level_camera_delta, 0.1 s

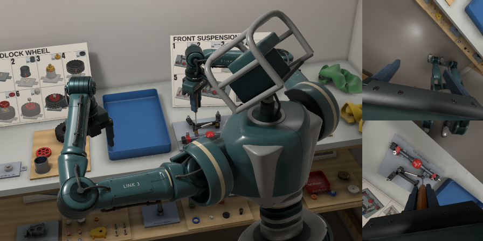R 18 1058 1578, 1 100 0, -51 0 -86, 20. L -283 905 1138, 0 100 0, 79 0 62, 110. Base. Camera 1213, -2 58 81, 100 3 0

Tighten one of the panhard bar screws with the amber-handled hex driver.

R499500500499557501495 L500500500 B500500500
